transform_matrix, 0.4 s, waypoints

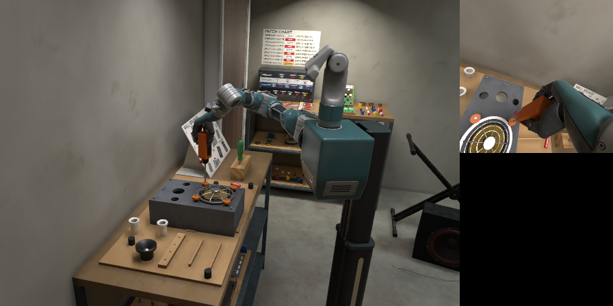R 443 -283 324, 1 3 -100, 78 -62 -1, 36, tips 15 21 124, 21 72 125, 4 72 125, -12 72 121, -28 69 109. Base. Camera 469 1100 836, -9 -92 -37, -100 8 2
matrix: 0.620 0.784 0.005 0.443 0.784 -0.620 0.027 -0.283 0.025 -0.013 -1.000 0.324; gripper: 0.036; thumb: 0.015 0.021 0.124; index: 0.021 0.072 0.125; middle: 0.004 0.072 0.125; ring: -0.012 0.072 0.121; little: -0.028 0.069 0.109
base: 0.000 0.000 0.000

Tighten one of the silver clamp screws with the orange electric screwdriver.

matrix: 0.621 0.784 -0.001 0.442 0.784 -0.620 0.029 -0.282 0.022 -0.018 -1.000 0.318; gripper: 0.021; thumb: 0.018 0.054 0.113; index: 0.020 0.053 0.120; middle: 0.004 0.063 0.122; ring: -0.012 0.067 0.120; little: -0.027 0.069 0.109
